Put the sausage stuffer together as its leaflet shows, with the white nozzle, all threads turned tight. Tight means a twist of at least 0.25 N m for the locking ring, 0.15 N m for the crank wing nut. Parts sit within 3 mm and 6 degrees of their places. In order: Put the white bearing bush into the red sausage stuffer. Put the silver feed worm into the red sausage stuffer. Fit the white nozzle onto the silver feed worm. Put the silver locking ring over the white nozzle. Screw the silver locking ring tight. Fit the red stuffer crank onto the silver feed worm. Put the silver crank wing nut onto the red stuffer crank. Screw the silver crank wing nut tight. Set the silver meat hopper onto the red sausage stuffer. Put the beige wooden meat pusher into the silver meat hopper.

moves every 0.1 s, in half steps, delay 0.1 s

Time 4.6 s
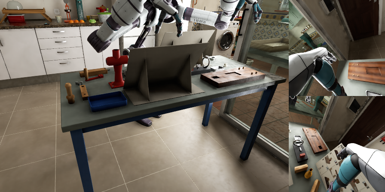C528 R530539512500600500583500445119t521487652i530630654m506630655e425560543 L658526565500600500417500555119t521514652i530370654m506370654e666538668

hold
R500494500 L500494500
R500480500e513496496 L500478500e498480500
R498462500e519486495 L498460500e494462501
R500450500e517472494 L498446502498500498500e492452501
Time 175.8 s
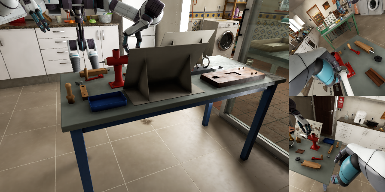C528 R351537529529594520539508408046t522525653i534591655m509591655e225537568 L481564503501600499592500540014t521460653i533426654m509425655e493532615

L482526549i501499500e528526551
L487532536
L496492518i499500500
L506448495m500499501
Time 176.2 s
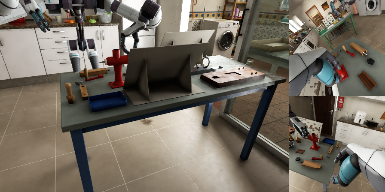C528 R351538529529594520539508408046t522525653i534591655m509591655e225537568 L477567512500600499592500539015t521460653i535424654m509425654e500538626

L517446459
L529480427
L535498408
L534506412
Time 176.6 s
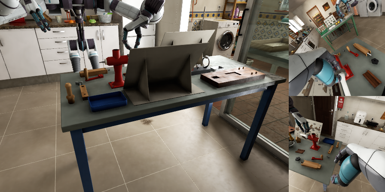C528 R352537529529594520539508408046t522525653i534591655m509591655e226537568 L482559502499600500592501539015t521460653i534424654m509425655e496532617

L521538448
L507566485e488512492
L500542515
L493496529
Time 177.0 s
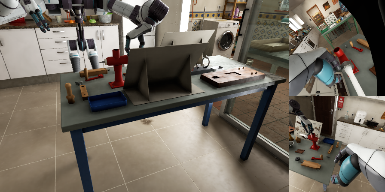C528 R351538528529594520539508408046t522525653i534591655m509591655e226537568 L485568493499600501592500539015t521460653i533425654m509424655e486526605

L483486547
L477496558i501501500
L485494548
L494482519i501500501
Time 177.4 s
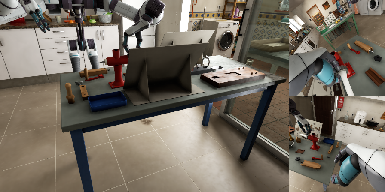C528 R351538529529594520539508408046t522525653i534591655m509591655e225537568 L482564502500600499592500540014t521460653i533426654m509424655e493531614

L507486473i501500501
L514500442
L510506455
L504502482i499500500
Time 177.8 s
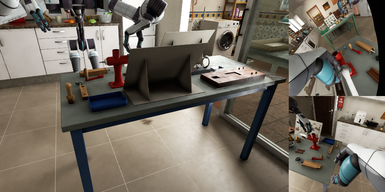C528 R352538529529594520539508408046t522525653i534591655m509591655e226537568 L483562496499600500592501539014t521460653i534425655m509424655e491529610

hold
hold
hold
hold
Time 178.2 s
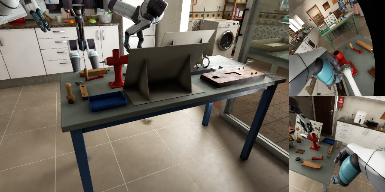C528 R352537529529594520539508408046t522525653i534591655m509591655e226537568 L484562496500600500592500540014t521460653i533425655m509424655e489527608

L498516499
L499528502
L500532506
L501532511i501499500
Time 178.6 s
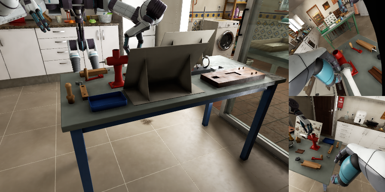C528 R351538529529594520539508408046t522525653i534591655m509591655e225537568 L483565495500600500592500540014t521460653i533426655m509424655e489529608

L500532515i501498500
L498530518i502496501
L498528527
L496526532i503494502e521516528
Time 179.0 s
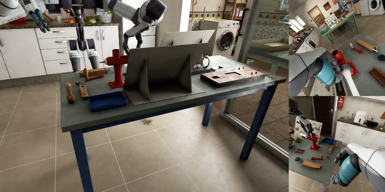C528 R351538528529594520539508408046t522525653i534591655m509591655e225537568 L482565496499600498591502540013t521460653i531429653m509424655e490531610

Li503493503
Li504492503
Li504492503
L500534515i504491503
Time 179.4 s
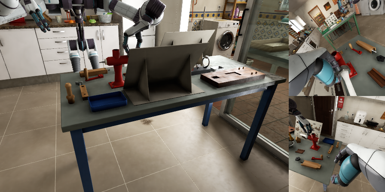C528 R351538529529594520539508408046t522525653i534591655m509591655e225537568 L482564498499600498591502541013t521460653i532428653m509424655e492531613

Li505491504
L503534511i505490504
L500534515i505489504
L498534518
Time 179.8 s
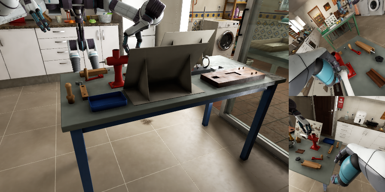C528 R351537529529594520539508408046t522525653i534591655m509591655e225537568 L481564500499600498591502540013t521460653i534428654m509424655e493532614

L495534522i504487504
L496534520i504486504
hold
Li504485504
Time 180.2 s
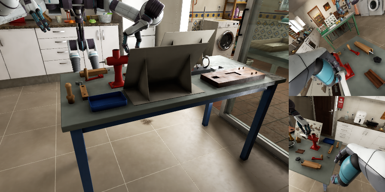C528 R351537529529594520539508408046t522525653i534591655m509591655e225537568 L481564503499600498592502540013t521460653i534428654m509425655e495533617

hold
Li504485504
L498534508i504484504
L496532513
L493532517i504483503
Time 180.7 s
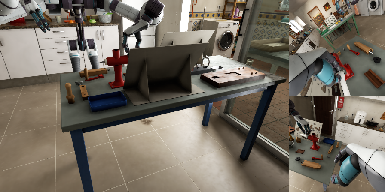C528 R351537529529594520539508408046t522525653i534591655m509591655e225537568 L480564503499600498592502540014t521460653i534425655m509425654e495534618

L494530519
L494528519i501491501
Li498507498m502496504
Li497512497m502495505
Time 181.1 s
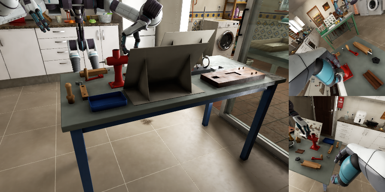C528 R351538529529594520539508408046t522525653i534591655m509591655e225537568 L479565505500600498592501540019t521460653i537411657m508428651e497535620

Li497511498m502494506
Li498506499m502493506
L501520509m502493506
L501508511m502492506
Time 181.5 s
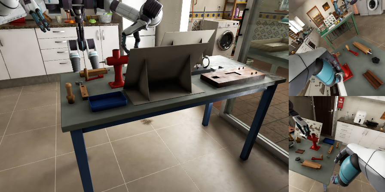C528 R351537529529594520539508408046t522525653i534591655m509591655e225537568 L479565505500600497592501540013t521460653i534424655m509428652e497535620

L499496510m502491506
L499484504
L505478485m501493503
L517480459m499500499
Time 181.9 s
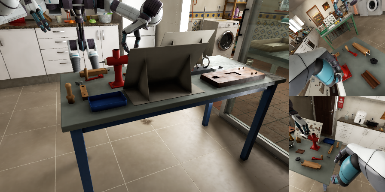C528 R352537529529594520539508408046t522525653i534591655m509591655e226537568 L479562507500600499592500540017t521460653i534424655m511420658e497535621

L520494450m498504497
L519510454m498505497
L515514467m499504498
hold
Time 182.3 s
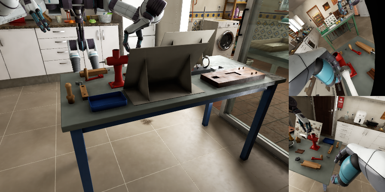C528 R351538528529594520539508408046t522525653i534591655m509591655e226537568 L483561497499600500592501539015t521460653i534424655m509423655e491529611

hold
hold
hold
hold
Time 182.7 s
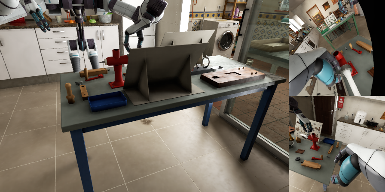C528 R352537529529594520539508408046t522525653i534591655m509591655e226537568 L484561496500600500592500540015t521460653i534424655m509425655e490528609

L499520496
L499534496
L498538499
L501534504
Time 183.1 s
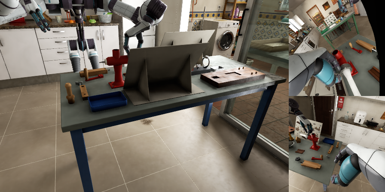C528 R351537529529594520539508408046t522525653i534591655m509591655e225537568 L483565495500600500592501539014t521460653i533426654m509425655e489529608

L501534509e510512514
L502532513i501496502
L502530521503500497500i502494503
L498530527i503493503
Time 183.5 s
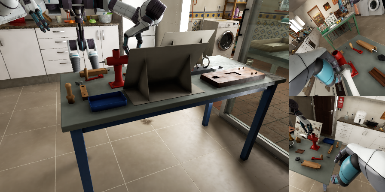C528 R351538528529594520539508408046t522525653i534591655m509591655e225537568 L482565496499600499592501540012t521460653i532429653m509425655e490529610

L497530524i503492503
Li504491503
Li504489504
Li504489504
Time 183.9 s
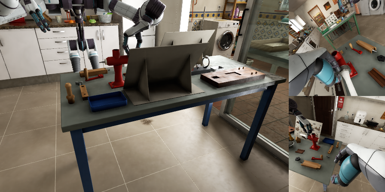C528 R351538529529594520539508408046t522525653i534591655m509591655e225537568 L482564497499600498591501541012t521460653i531429653m509425655e492531612

L500530513t500502500i505486504m500498499
L499508508t500505500i506480503m500494499
L496482505t500507500i507476503m500492500
L492456504t500506500i506478502
